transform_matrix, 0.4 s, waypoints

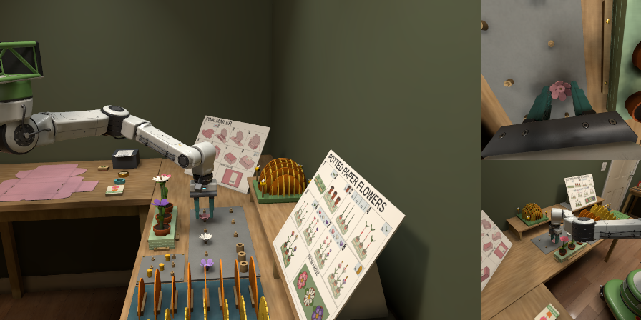R 713 -416 818, 0 0 -100, -42 91 0, 39. Base. Camera -579 -1016 1445, 90 32 -29, 33 -94 -1
matrix: -0.908 -0.420 0.001 0.713 -0.420 0.908 0.004 -0.416 -0.003 0.003 -1.000 0.818; gripper: 0.039
base: 0.000 0.000 0.000

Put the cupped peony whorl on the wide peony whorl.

matrix: -0.908 -0.420 0.001 0.712 -0.420 0.908 0.003 -0.416 -0.002 0.002 -1.000 0.832; gripper: 0.038
